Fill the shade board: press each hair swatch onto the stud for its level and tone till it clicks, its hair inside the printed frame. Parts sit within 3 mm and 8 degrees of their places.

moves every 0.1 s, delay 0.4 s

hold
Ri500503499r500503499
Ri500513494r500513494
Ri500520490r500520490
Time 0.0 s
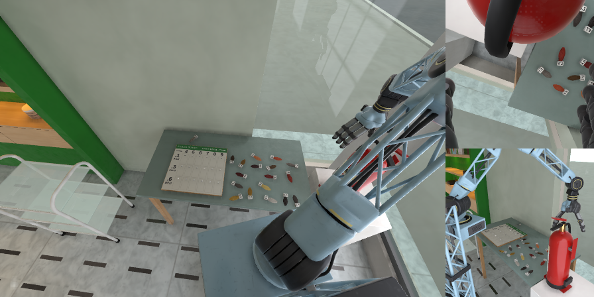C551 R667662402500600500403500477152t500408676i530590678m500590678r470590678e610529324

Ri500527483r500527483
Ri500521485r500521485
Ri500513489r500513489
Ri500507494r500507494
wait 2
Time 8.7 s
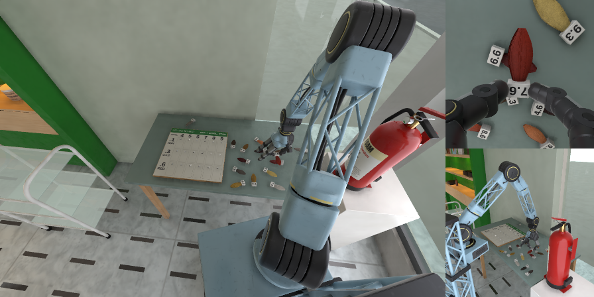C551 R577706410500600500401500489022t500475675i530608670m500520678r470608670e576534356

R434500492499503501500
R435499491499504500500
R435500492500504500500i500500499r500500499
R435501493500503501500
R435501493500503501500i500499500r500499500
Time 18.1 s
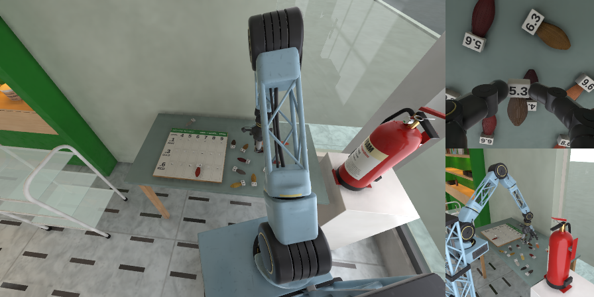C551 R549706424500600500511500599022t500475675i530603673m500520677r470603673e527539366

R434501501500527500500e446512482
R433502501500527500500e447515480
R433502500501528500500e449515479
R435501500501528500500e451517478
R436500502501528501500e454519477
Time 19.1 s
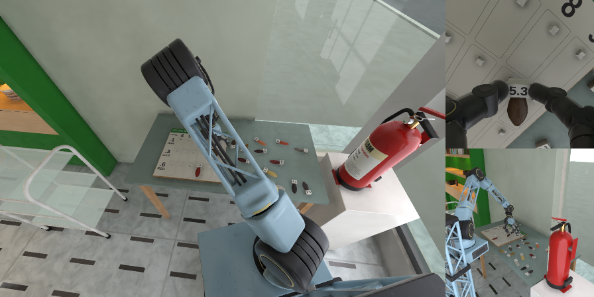C551 R481707425500600500590500544022t500475675i530595676m500520677r470595676e472552348

R461509501501517501500
R478508500500510501500
R491505501
R498503502
R500500501501500500500
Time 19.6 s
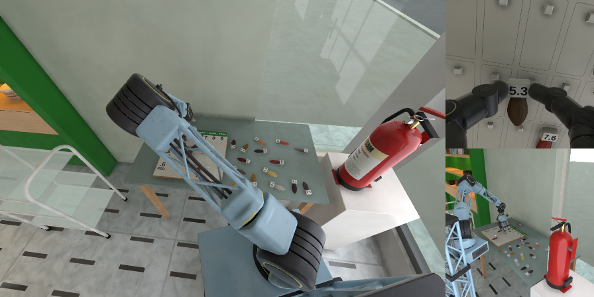C551 R448709425501600500600499498022t500475675i530595676m500520677r470595676e452565337

hold
hold
hold
hold
R500502499
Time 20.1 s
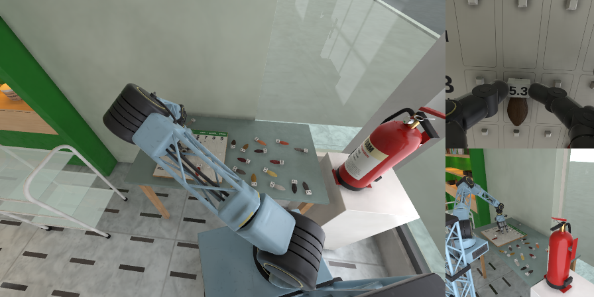C551 R442712425500600500599500488022t500475675i530595676m500520677r470595676e449570336

R500504499
R500506499
R500507500
R500507499
R500507499
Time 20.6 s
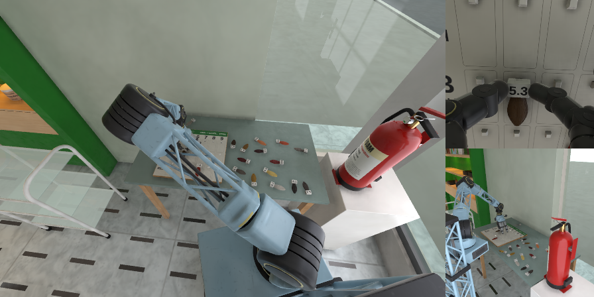C551 R442712425500600500599500489022t500475675i530595676m500520677r470595676e449570336

R500506499
R500505500
R500505500
hold
hold
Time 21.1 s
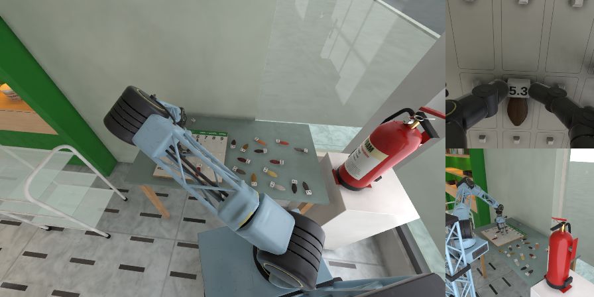C551 R442716425500600500599500488022t500475675i530595676m500520677r470595676e448571337

R500502500t500507498m500490497
R500501500t500500501m500499500
Rt500499500m500501500
hold
R500501500t500499500m500500499
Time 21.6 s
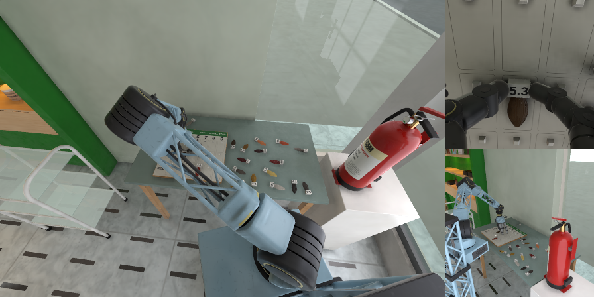C551 R441716425500600501599500489022t500475675i530595676m500521677r470595676e449572337

Rt500498500m500501500
hold
R500498500t500498500
R501494500t500498500
R503488499t500499500
R508483499500498500500t500499500i500505497m500502500r500505497e504487495
R521480498500494500500t500497500i500516491m500506500r500516491e510481498
R535482496499490500500i500517491r500517491e517475502
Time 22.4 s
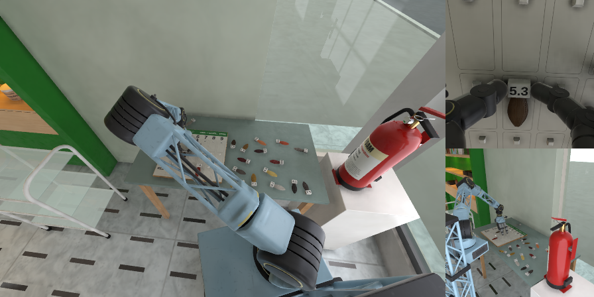C551 R441715425500600500599500489028t500473675i530595676m500523678r470595676e449571337

R549487494499487500500t500497501i500521487r500521487e524473508
R557493493500484500500i500515489r500515489e528473512
R562497492500483500500i500510492r500510492
R563499492500483500500i500504496r500504496
R562499492499483499500i500505496r500503497
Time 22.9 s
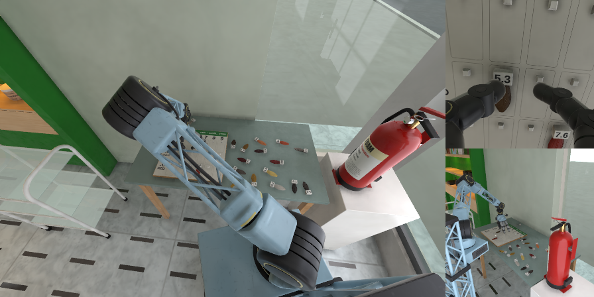C551 R450707424500600500600500496035t500470675i530608669m500528678r470608669e453563336

R561499492499483499500i500505496r500505496
R561499492499483500500r500503497
R563500493500483500500i500501499e540485519
R563500494500483500500i500501499r500505496
R562500493500483499500r500503497
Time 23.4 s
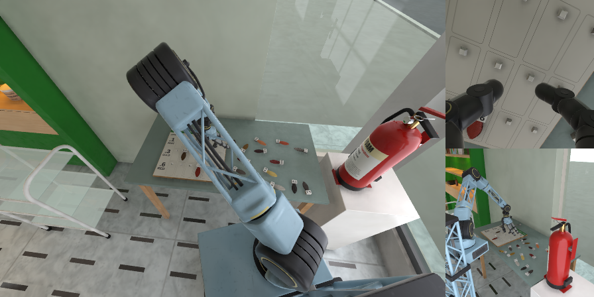C551 R481706420500600501596500527038t500468676i530621660m500529678r470620661e470550344

R563499492500483499500i500502498
R562499491499483500500r500505496
R562499491499483500500r500505496
R563500491500483500500
R563500491500483500500r500503497
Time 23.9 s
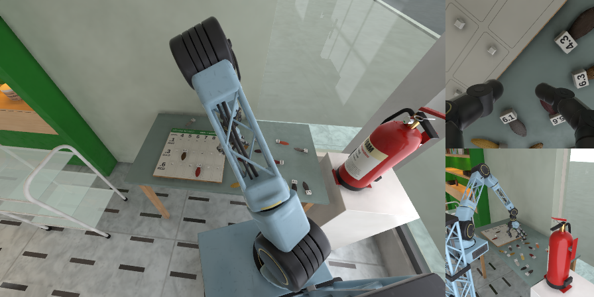C551 R514706416500600501583500556038t500468676i530623658m500529678r470621660e493541354

R562500491500483500500
R562500493500483499500e546497506
R563499492500483499500e546499505
R562501492500483500500e548500504
R560503493500484500500e548502503
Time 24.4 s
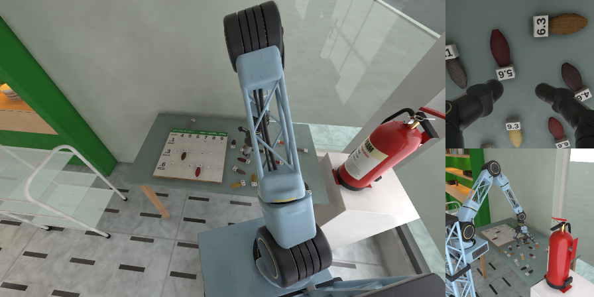C551 R546706412499600500561500579038t500468676i530623659m500529678r470624658e520536361

R552506493500485500500
R541505493500488500500
R526504495500493500500
R513502497500497499500
hold
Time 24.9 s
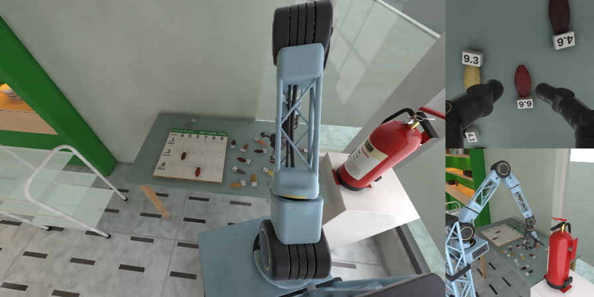C551 R578706408500600500534500594038t500468676i530623659m500529678r470625657e546535363

hold
R500504500500500500500
R500510500
R500516500
R500519501
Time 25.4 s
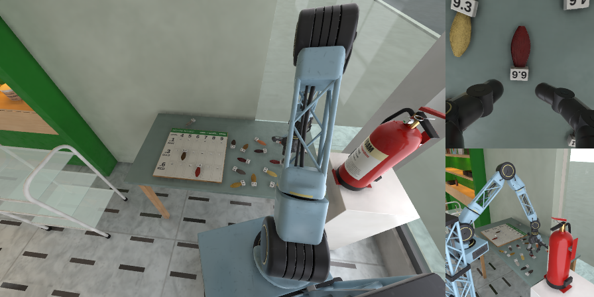C551 R591708406500600500521500598038t500468676i530623659m500529678r470625657e557537363

R500519501
R500517500t500502500i500502498m500499501
R499512499t500505500m500496501
R499507499t500505500
R499503500t500505500m500494500
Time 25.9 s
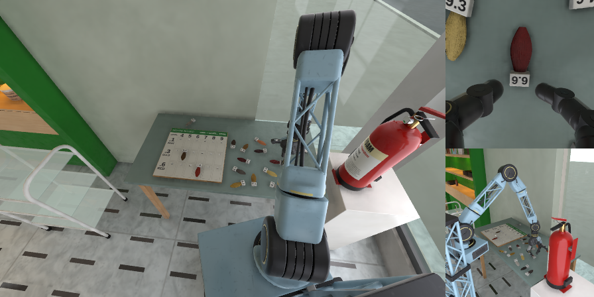C551 R591714406500600500521500598038t500468676i530623659m500529678r470625657e559540367

Rt500505500m500494500
Rt500505500m500494500
Rt500501500m500498500
Rt500505498i500502498m500491496r500498502
Rt500510496i500498502m500482493r500493506
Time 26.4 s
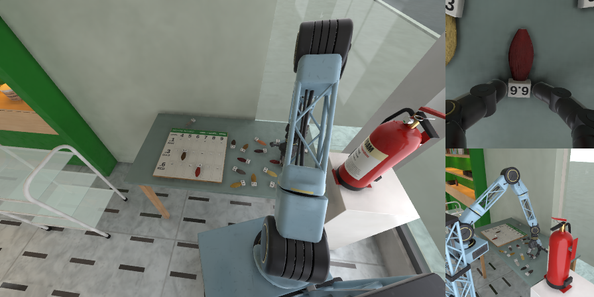C551 R591719406500600500521500598030t500473676i530622660m500525679r470625657e561544370

Rt500515494i500494505m500477490r500493506
R500496500i500492506m500478492r500492506
R500491499i500492506r500492506
R497483499500499500500i500494504r500492506
R491478499500497500500m500478491r500492505
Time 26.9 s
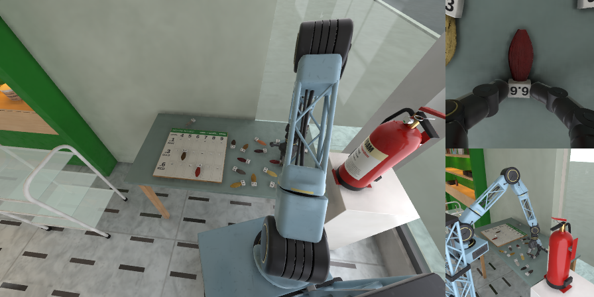C551 R591719406500600500521500598023t500475676i530621661m500522678r470623659e561544370

R477475500500492500500r500492505
R462477498500487500500i500503498r500492505
R448484498500483500500r500492505
R440492498499479500500i500504498r500493504
R437498498499478500500
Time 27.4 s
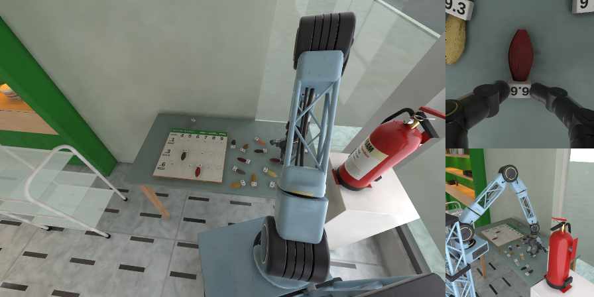C551 R589713406500600500520500598022t500476675i530606672m500521678r470610668e558540366

R436500497500477500500e464496495
R435500496500477500500i500499500r500498501e463497495
R435500496500478500500
R435499496500478500500i500496502
R434498496499478501500i500495503r500499500
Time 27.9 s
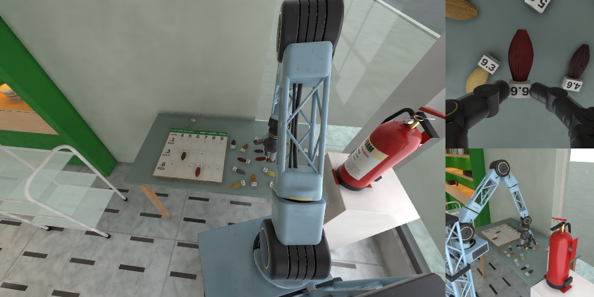C551 R563706405500600500488500599022t500476675i530607671m500521678r470599675e543532360

R433498497499477501500i500494503
R433499498500477501500r500499500
R433500497500478500500i500497501r500498501
R433500497500478500500i500497501
R433502497500477501500i500496501
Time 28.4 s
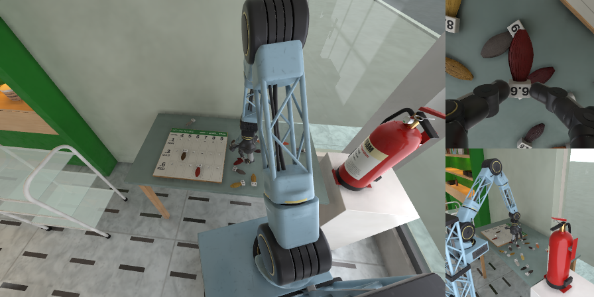C551 R528706403500600500449500586022t500476675i530604672m500521678r470597676e524531356

R435503498500477501500e466508493
R435503497500478501500e465510492
R434502496501478501500e469510493
R437505496501479500500e472512496
R443507497501480500500e474514499
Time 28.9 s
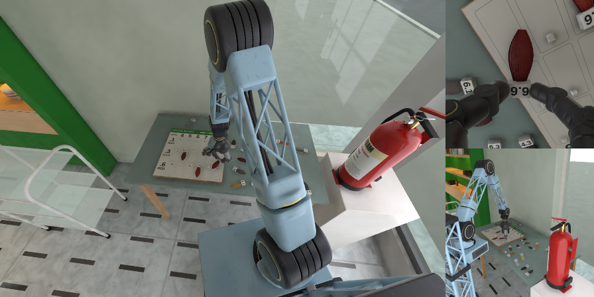C551 R493706401500600500418500558022t500476675i530596675m500521678r470595676e507533353

R456509498500485501500e480514501
R471508498500490501500e487511502
R487505499
R496503500
R500501501500500501500
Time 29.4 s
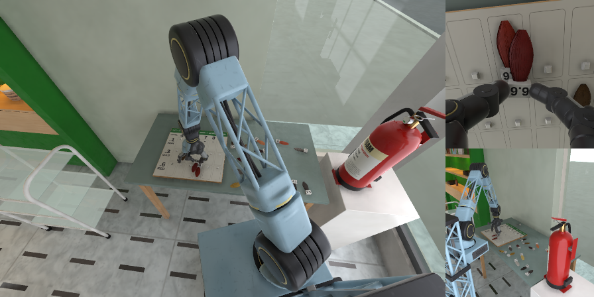C551 R460709399500600500402500522022t500476675i530595676m500521678r470595677e490539350

hold
hold
hold
R500502499500499500500
R500504498
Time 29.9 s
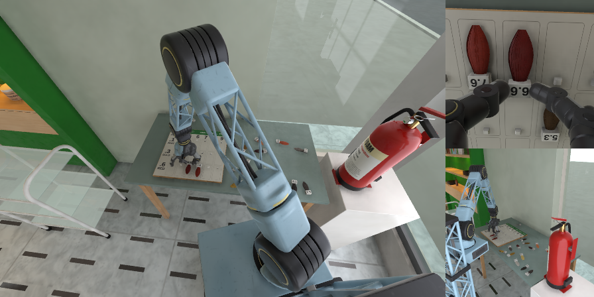C551 R452711399500600500401500513022t500476675i530595676m500521678r470595677e486542350

R499507498
R499508499
R500508500
R500507500
R500506499
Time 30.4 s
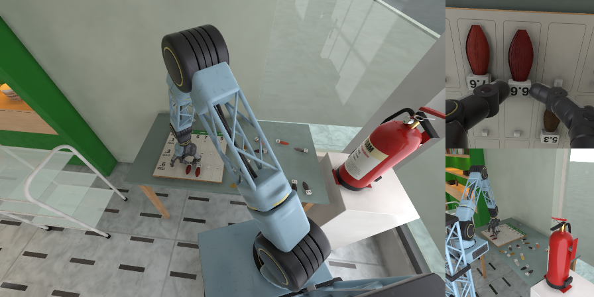C551 R452712398499600500401499512022t500476675i530595676m500521678r470595677e486543351

R500505499
R500504499
hold
hold
R500503499t500507498m500489496
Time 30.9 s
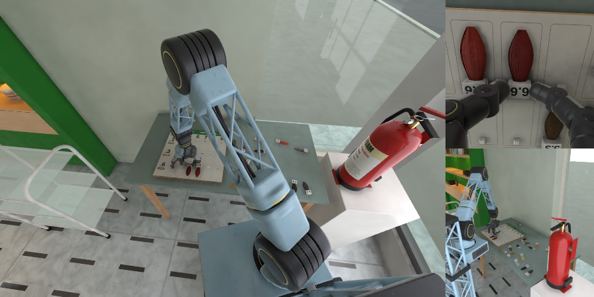C551 R452716398500600500401500512022t500476675i530595676m500521678r470595677e485545352

R500501499t500501500m500500501
Rt500499500m500501500
hold
Rt500499500m500501500
Rt500499500i500502499m500501500r500502499
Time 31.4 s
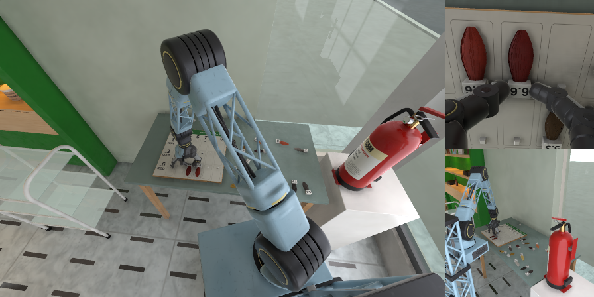C551 R452716398500600500401500512023t500476675i530595676m500522678r470595677e485545352

R500500499t500497500m500503500
R500498499
R500494499m500503500
R503488499i500508496m500501500r500508496
R508483498t500498500i500518490m500502500r500517490
R521481494t500497500i500517490m500503500r500521487
R534482490500499499500i500514491m500503500r500516489
R547487485i500511492r500511491
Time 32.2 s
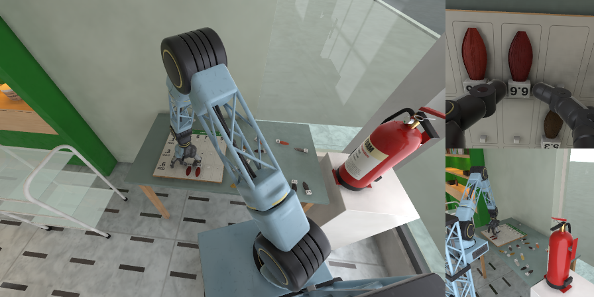C551 R452714398499600500401499512031t500472675i530597675m500526678r470597676e485544352

R554492482i500509493r500507494
R558496481i500506495
R560498481t500499500
R560500481499499500500t500499501r500501499
R559501481i500501499
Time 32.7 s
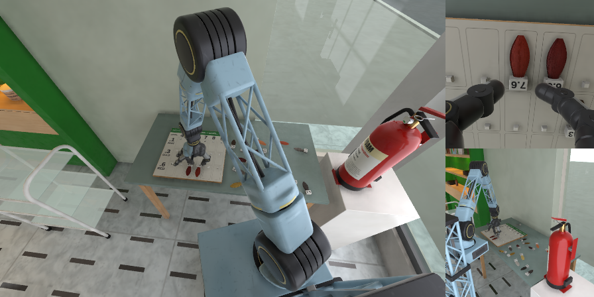C551 R468706393500600500401500511037t500469675i530620661m500529678r470621660e495535348

R558501482
R558501482
R559501481
R559502481500499499500
R558503481
